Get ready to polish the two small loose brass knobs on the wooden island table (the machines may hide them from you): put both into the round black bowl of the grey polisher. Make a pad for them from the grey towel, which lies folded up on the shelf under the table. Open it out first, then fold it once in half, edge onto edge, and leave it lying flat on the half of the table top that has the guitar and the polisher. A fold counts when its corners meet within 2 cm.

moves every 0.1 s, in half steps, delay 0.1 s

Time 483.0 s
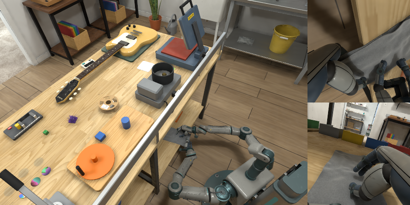C549 R539885489441580487430458557024t515528622i524567623m506568623r491531578l482532570e671856469 L554888477511496599513401495009t515464622i521439622m504441623r487440620l472438607e518841356

Lt500495500m500505500r500506500l500502500
Li500502500
Lt500495500m500505500r500506500l500497500
Rt497493501 Lt500495500i500502500m500505500r500506500
Li500504499m500505500r500506500
Lt500495500i500505499m500505500l501498500
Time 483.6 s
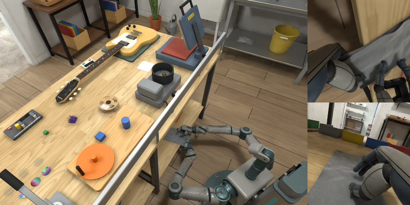C549 R539885489441580487430458557024t515528622i524567623m506568623r491531578l482532570e671856469 L554888477511496599513401495000t516458622i521441622m504447623r487449620l472436607e518841356

Rt497493500 Lt499494499m500505499
hold
Lt500497499i500505499l500498500
hold
Li500505499
Rt498495501 Li500505498m501504499
Li500505498
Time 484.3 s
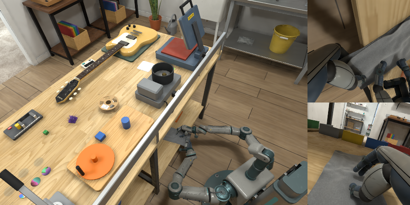C549 R539885489441580487430458557026t515527622i524567623m506568623r491531578l482532570e671856469 L554888477511496599513401495000t515459624i522446621m503449624r487452620l473433607e518841356

R500498503
R503486506 Li499498501
R506476508t498496501 Li499494502
R506468508t500501501e504488504
R520464514t501504500e520486505 Li500504499
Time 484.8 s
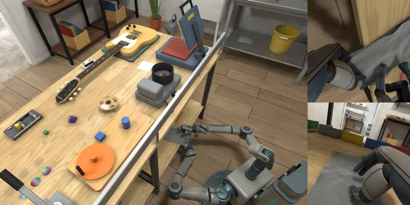C549 R540881490441580487430458557030t513522623i524567623m506568623r491531578l482532570e672854470 L554888477511496599513401495000t516459624i521443622m504450624r487452620l473433607e518841356

R550456522t502505499e547474508 Li500504499
R573448527e570468508 Li500505498
R580448529e574468503 Lt499496498i500505498
R576456522501500501500t500497500i500504500m500503500e571474498 L499498501497500492500i500503499
R570464508506502503500e570484492 L496494502491500478500i499495501
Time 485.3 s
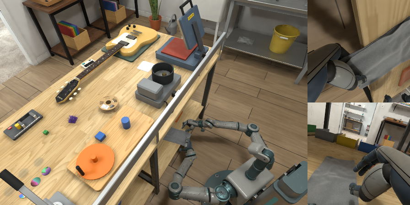C549 R554870496441580487430457557025t515527622i524567623m506568623r491531578l482532570e685848471 L554888477511496599513401495000t516460624i522446621m504450624r487452620l473433607e518841356

R568472498507502504500t500494500i500506500m500506500e566492488 L496490502488500469500
R568474495507504504500 L494488503486500465500t499496498
R565476495507504504500t500494500i500506500m500506500 L493488504486500465500i500498501
R565476495507504504500 L493488504486500465500t500489496i500498501m500505498r500497500e501478501
R565476495509504505500t500494500i500505500m500505500 L492488503486500465500t502475488i500506498m501509495e501488501
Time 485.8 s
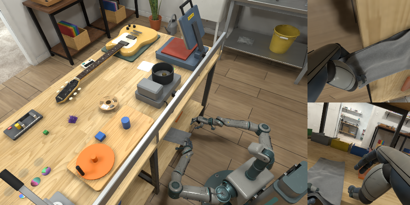C549 R573862496438578495433451556039t515521622i524575623m506575623r491531578l482532570e704845467 L553886478511504599486401505000t516459623i521440622m504450624r487452620l473433607e517834356

R564476497509504505500 L492488503486500465500t505464478i499515495m502513493l500501500e500498497
R561476497506504505500 L490488505488500466500t505465476i499518494m502515492
R561478497506504505500 L490492505486500465500
R559476495507504504500 L489488506486500465500i500519493r500501500l500501500
R559478495507502504500 L487490507486502465500
